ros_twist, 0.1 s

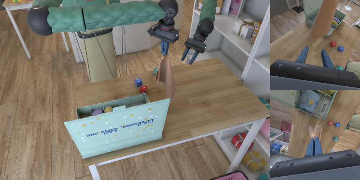R 754 130 396, -1 0 -100, -92 -40 1, 3. L 701 317 248, 26 -66 -71, -93 -36 0, 44. Base. Camera 1492 -335 962, -67 28 -68, 42 91 -4

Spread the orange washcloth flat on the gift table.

right_twist: {linear: {x: -0.096, y: -0.030, z: 0.022}, angular: {x: 0.03, y: 0.06, z: 0.05}}
right_gripper: {position: 0.001}
left_twist: {linear: {x: 0.000, y: 0.000, z: 0.000}, angular: {x: 0.00, y: 0.00, z: 0.00}}
left_gripper: {position: 0.044}
cmd_vel: {linear: {x: 0.000, y: 0.000}, angular: {z: 0.00}}
